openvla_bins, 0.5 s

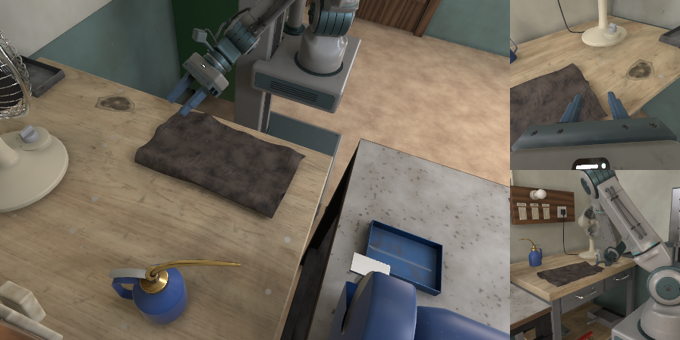R -186 -160 792, -69 72 4, -63 -63 46, 48. Camera 590, 8 -60 -79

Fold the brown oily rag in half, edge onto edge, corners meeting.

129 120 131 119 179 83 104
